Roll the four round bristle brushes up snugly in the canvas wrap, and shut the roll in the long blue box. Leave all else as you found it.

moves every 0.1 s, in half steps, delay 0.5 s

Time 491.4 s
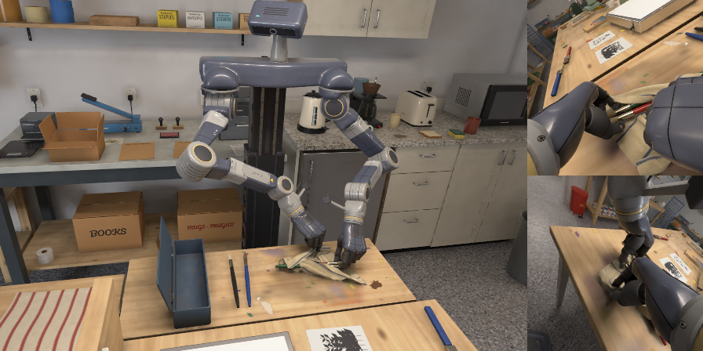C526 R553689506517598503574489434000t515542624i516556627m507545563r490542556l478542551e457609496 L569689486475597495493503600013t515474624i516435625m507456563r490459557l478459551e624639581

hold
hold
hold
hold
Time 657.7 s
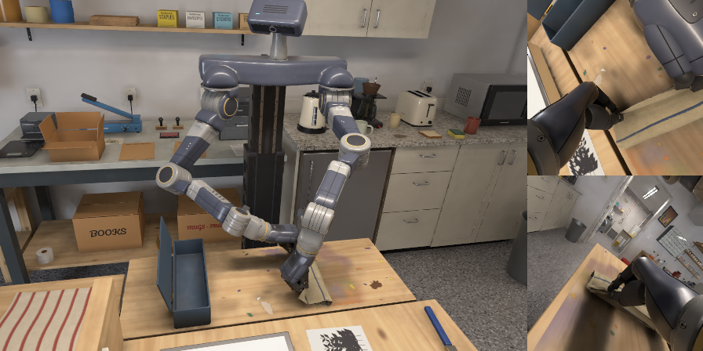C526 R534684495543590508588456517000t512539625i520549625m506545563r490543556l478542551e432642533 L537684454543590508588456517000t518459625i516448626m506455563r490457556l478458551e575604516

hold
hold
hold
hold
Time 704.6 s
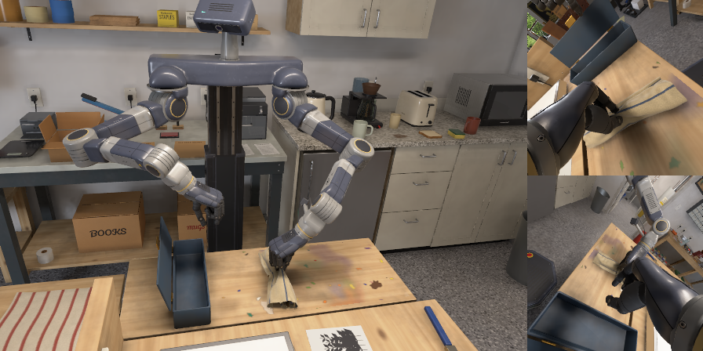C526 R471649480504600501598496520011t515528625i515565625m506544574r490540566l478539560e375606507 L521681473500600500598500519000t515464624i516444626m507457569r490460561l479460556e584617540

R559544517 L479492430
R559544514 L488496459
R555540514e551518485
R533524512e531508490 L501498502
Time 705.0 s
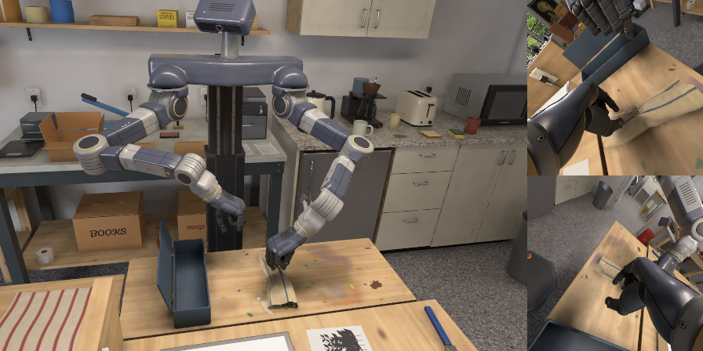C526 R487661488500600500598500519016t515525625i515569625m506544574r490540566l478539560e387609499 L518674460500600500598500518009t515470624i515436626m507456574r490460566l479461559e578611529

R512506505
hold
L497498504
hold
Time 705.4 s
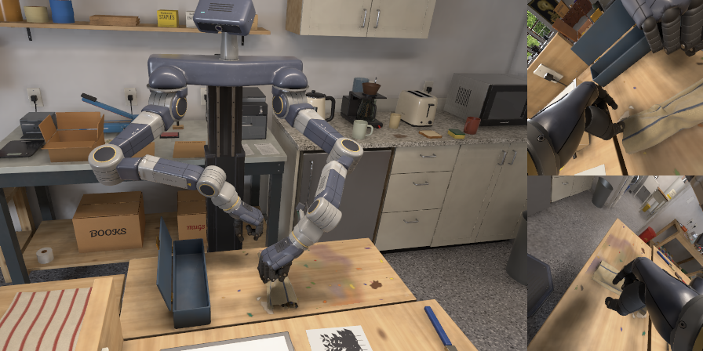C526 R498670490499600500598500519017t515525625i515569625m506544574r490540566l478539560e396613495 L515674450500600501598500518017t515475624i515431625m507456575r490460566l478461559e569610522

hold
hold
hold
hold
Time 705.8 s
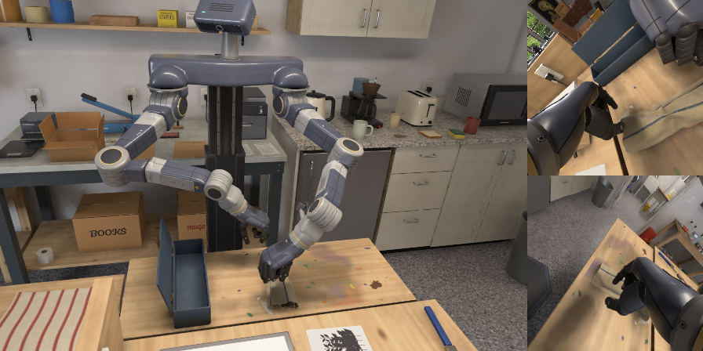C526 R501672491500600500598500518017t515525625i515569625m506544574r490540566l478539560e400614494 L515673450500600500598500518017t515475624i515431625m507456575r490460566l478461559e569610522

R498500501
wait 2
R499498503
R504510503t500503500i500499500 L496510505t500497500i500503500e495498496
R513532502t501508499i501495499m500500499r500500498l501500499 L489528506t501492499i501507499m500500498r500500498l500500499
R520548503t500504500i500496500m499500500r499500500l501500500 L485540506t500498500i500501500m499500500r500499500l501500500
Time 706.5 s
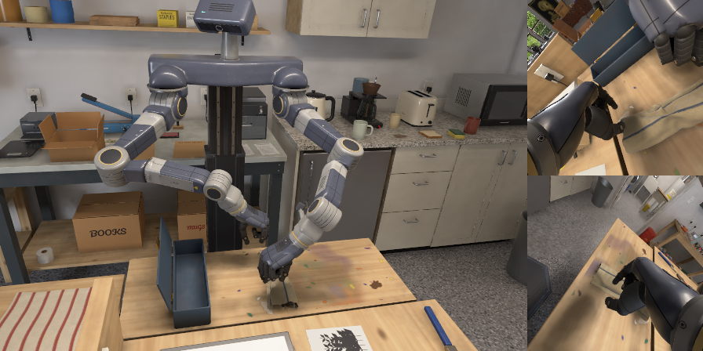C526 R501672491500600500598500518017t515525625i515569625m506544574r490540566l478539560e400614494 L515673450500600500598500518017t515475624i515431625m507456575r490460566l479461559e570610522

R519552501t500502500i500496500m499500500 L486544507t500495499i500505499m500500499r500500499
R514544501t500501500i499500500m500500501 L489540506t499500500i500501500m500500501r500500501l500500501
R505536502t500507499i500495499m501500499r500500498l500500499e512514505 L493534504t500497499i500503499m500501500
R500530504t500501500i500499500m501500500r501500500l500499500e506508503 L497528504t501494499i501506499m500500498r500500498l500500498
R497528504t500504499i500495499m500500499r500500499l500500499 L500528504t501500500i500501500m499500500r500500501l501500500
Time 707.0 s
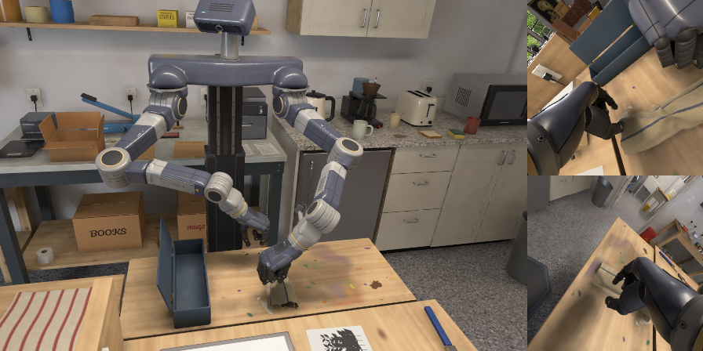C526 R502675491500600500598500519013t515527624i515568625m506543574r490540566l479539560e401616495 L514676450500600500598500518013t515473624i515433625m507456574r490460566l478461559e569611522

R499520503t500496501i500501501m500500501r500500501l500500501 L499522503t500497500i500503500m500500499r500500499l501500499
R501508502 Lt499504501i499496501m500500502r500500501l500500501
hold
Rt500498500i499502500 Lr500500501
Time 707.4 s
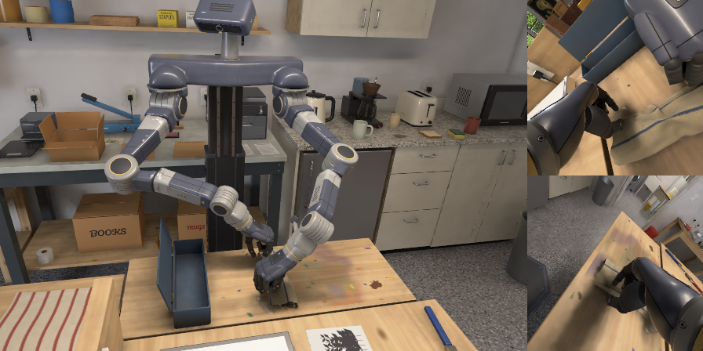C526 R505686491500600500598500519006t515533624i515564625m506543574r490540565l479539559e405621496 L512686451500600500598500518007t515469624i515437624m506457574r490460566l478461560e565616522

Rt500506500i500495500 Lt500496500i500503500
Lt500496500
Lt500496500i500504500
Rt500506500i501494500 Lt500496500i500504500
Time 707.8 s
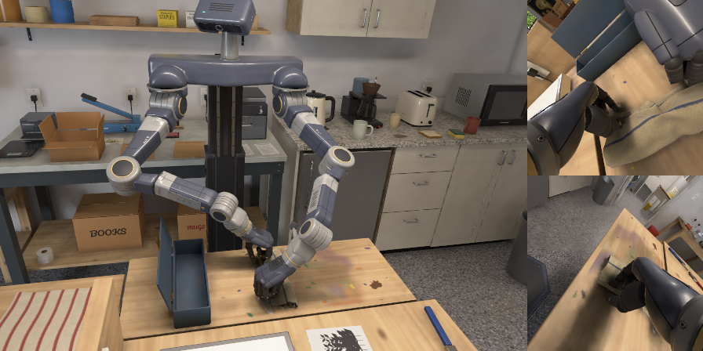C526 R505690491500600500598500519007t515531624i516563625m507543574r490540566l478539560e406623497 L511690451500600500598500518004t515467624i516439625m506457573r490460565l479461559e564618522

Rt500505500i501495500 Li500504500
Rt500505500i501494500 Lt500497500i501504500
Rt500506500i501494500 Lt500497500i501504500
Rt500506499i501495499 Lt500497500i501504500
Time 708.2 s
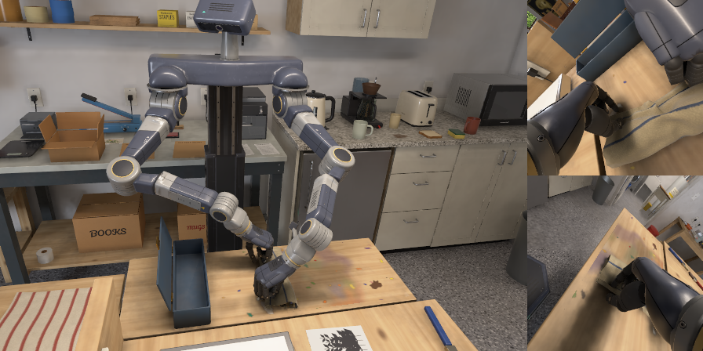C526 R505690491500600500598500518002t515535625i516560626m507543574r490540566l478539560e406623497 L511690451500600500598500518003t515466624i515439625m506456575r490460566l479461559e564618522

Rt500506499i501494498 Lt500496500i500504500
Rt500504499 Lt500496500i500504500
Rt501510497i501491497m500500498r500500498l501500498 Lt500496500i500504499
Rt501516495i502488495m500500497r500500497l501500497 Lt500495500i501505499
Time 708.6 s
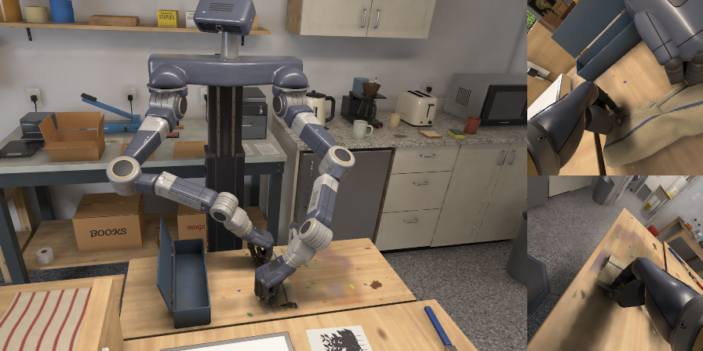C526 R505690491500600500598500518000t515540625i516555626m507543574r490540566l478539560e406623496 L511690451500600500598500518000t515463624i516443625m506456575r490460566l479461559e564618522

Rt501518495i502487495m500500497 Lt500494500i501506499
Rm500500497r500500497l501500497
Rt502516495m500500497r500500497 Lt500496499i500504499
Ri502485494m500500497l501500498 Lt501490497i502510497m500500498r500500499l500500499
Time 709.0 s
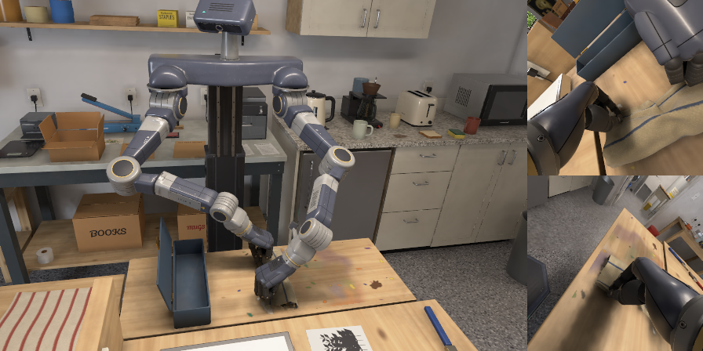C526 R505690491500600500598500518000t515540626i517550625m507543574r490540566l478539560e406623496 L511690451500600500598500518000t515460624i516447626m506456575r490460566l479461559e564618522

Rm500500497r500500497l500500498 Lt501486495i502515495m500500497r500500497l501500497
Rm500500497l500500498 Lt502485495i503516494
Rm500500497r500501497l500500498 Lm500500497r500500497
Rm500500497l500501498 Lt502485495m500500497r500500497l501500498
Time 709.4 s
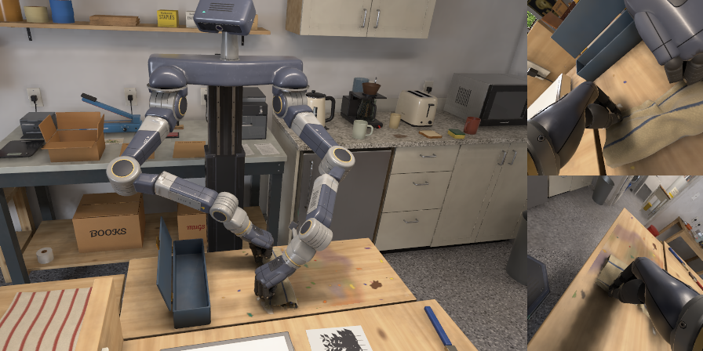C526 R505690491500600500598500518000t514542626i517552626m507543571r490540562l479539556e406623496 L511690451500600500598500518000t515459626i517447626m506456575r490460566l479461559e564618522

Rm500500497r500501498 Lm500500497l501500498
Rm500501498r500501498l500501499 Lm500500497r500500497l500500498
Rr500501499l500501499 Lm500500497r500500497l500500498
Rm500501499r500501499l500501499 Lm500500497l500500498
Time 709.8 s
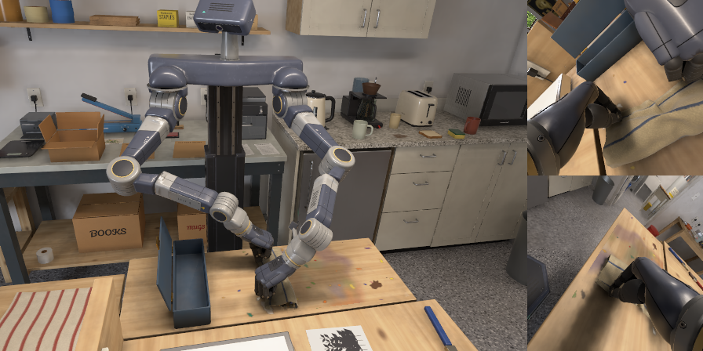C526 R505690491500600500598500518000t514543625i517552626m507543567r490540560l479539554e406623496 L511690451500600500598500518000t514458625i517448626m506456572r490460564l479461557e564618522

Rm500501499r499501499l500501499 Lm500500497r500499497l500499498
Rr499501499 Lm500500497
Rr499502499 Ll500499499
Lm500499498r499499499l500499499
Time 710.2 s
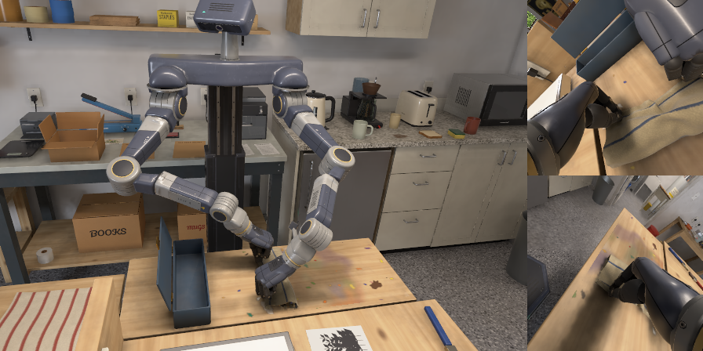C526 R505690491500600500598500518000t514543625i517552626m507544564r490541557l478541552e406623496 L511690451500600500598500518000t515457625i519449626m506456567r490460560l479461554e564618522

Rr500501500
Lr500499499l500499499
Lr500498499
hold
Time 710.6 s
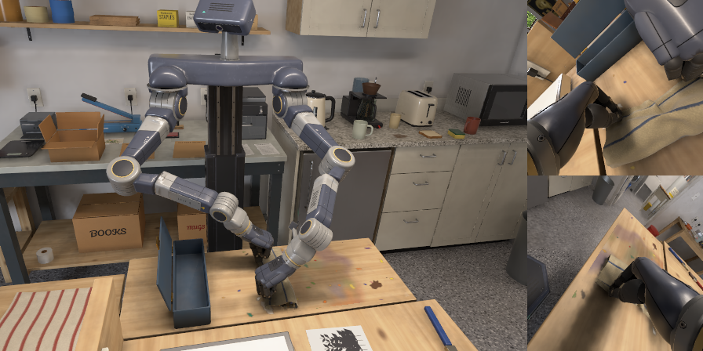C526 R505690491500600500598500518000t514543625i517552626m507545563r490542556l478542551e406623496 L511690451500600500598500518000t515457625i519449626m506456564r490459557l479460552e564618522

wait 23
R499488503 L501486502
R499476503 L502474504
R501470502 L502470504
R503470501 L502470504
R506470503499500503500 L506470503499500503500e512486501
R509472504498500505500t501502499i500499500m500500501r500500501l501500501 L509472504498500505500t501495498i499505498m500500502r500501501l500500501e515488503
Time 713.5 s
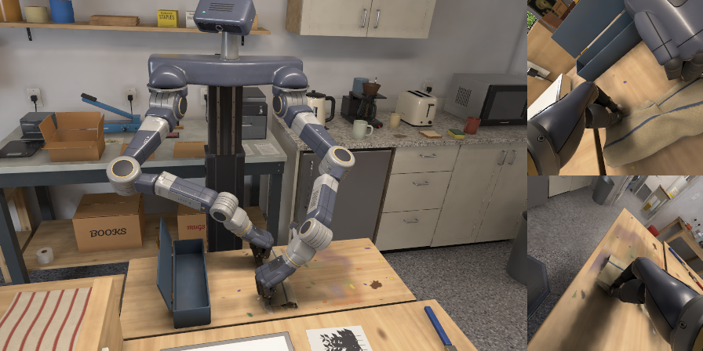C526 R505689491500600500598500519000t514543625i517552626m507545563r490543556l478542551e406622496 L511690451500600500598500518000t515457625i519449626m506455563r490457556l478459551e564617522

R512472505499500507500t501500499m500499505r500498504l501499504 L512474505499500507500m500501504r500501504l501501503
R512474505499500507500t501500499i501500500m500498508r500498506l501498505 L514474504499500507500t501494498i499507498m500501506r500502505l501501504
R506484503t501503498i501496499m500499507r500498506l501498505 L506482503t501492497m500501503r500501503l501501502
Rt501505498i501495499 Lt501495498i500505498m500500502l500500502
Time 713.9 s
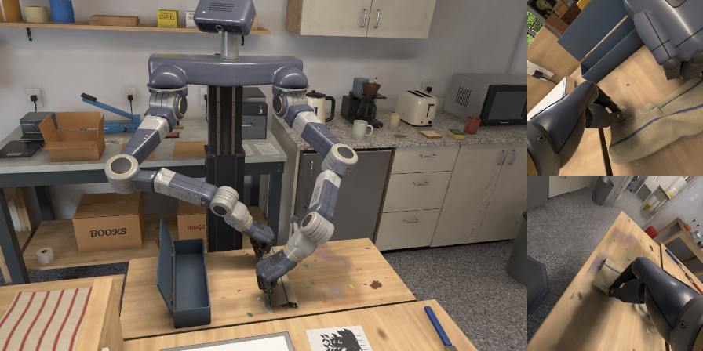C526 R506683491500600500598500518000t514543625i517552626m507545563r490543556l478542551e406619495 L512683451499600500598501518000t515457625i519449626m506455563r490457556l478459551e567615523

Rt501506498i501494498m500500501r500500501l500500501 Lt500497498i500502499m500500502r500500502l500501502
Rm500500499r500500499l500501499 Lt500498499i500499500m500500503r500501503l500501503
Rm500500498r500501498 Lm500500504r500501504l501501503
Lt501497499m500500504
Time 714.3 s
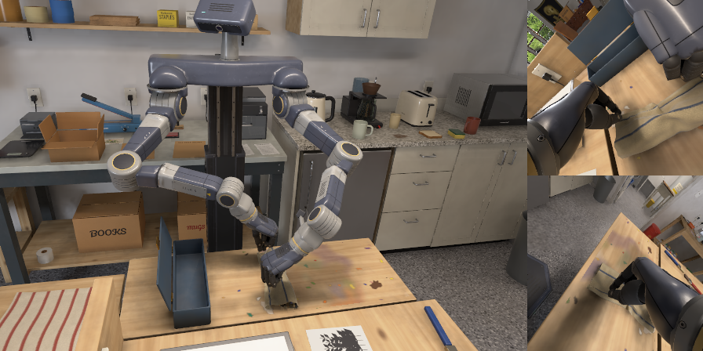C526 R508678491495600499598505518000t514541625i517553626m507543569r490541561l479540555e409616492 L515678452495600499598506519000t515458625i517448626m506456568r490459560l479460554e570614524

Rl500500499 Lr500500502l500500502
R498500501m500500499
Rt500505498i500496499 Lm500500501r500500501l500500501
Lr500500501
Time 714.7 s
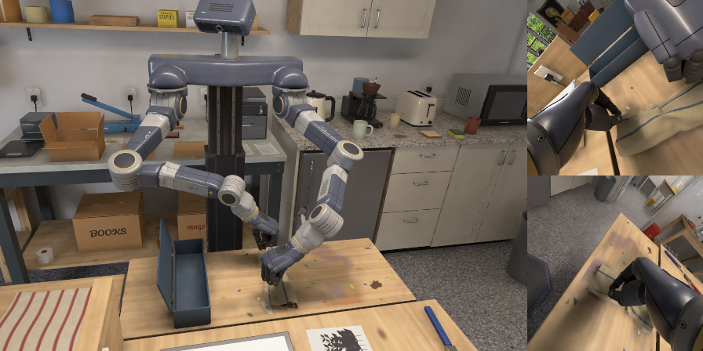C526 R508678491495600499598505518000t514541625i518552626m507544570r490541562l479540556e409616492 L514678452495600499598505518000t514461625i517450625m506456570r490460563l478461557e570614524

hold
Rt501504498
hold
hold
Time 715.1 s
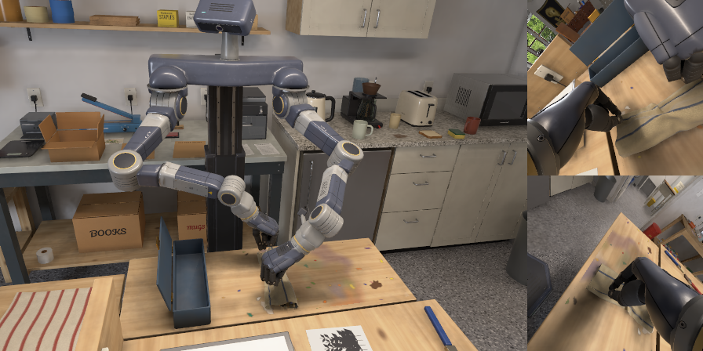C526 R508678491495600499598505518000t514541625i518552626m507544569r490541561l478540555e409616492 L515678452495600499598505518000t514461625i517450625m506456574r490460565l478461559e570614524

Lt500497499
Ri501497499
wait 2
Rt501504498i500499499
Rm500500501
Rr500500501l501500501
